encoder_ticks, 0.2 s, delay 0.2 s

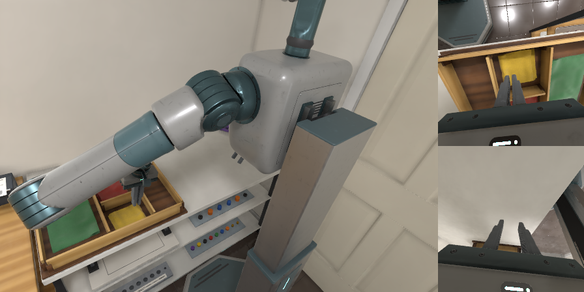R joints 71 59 -128 111 94 -16 -55, 395 -239 76, 0 58 -82, -100 2 1, 40. L joints 22 59 -65 128 35 -85 66, 370 333 84, 11 11 -99, -1 99 11, 7. Torso joints 929. Base. Camera -319 550 855, 62 -56 -56, -60 -79 12
2856,2722,589,3306,3117,1862,1417,40,2304,2721,1311,3502,2447,1085,2794,7,929,0,0,2048

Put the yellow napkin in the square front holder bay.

2856,2722,589,3306,3117,1862,1417,40,2317,2750,1331,3513,2521,1103,2767,8,929,0,0,2048
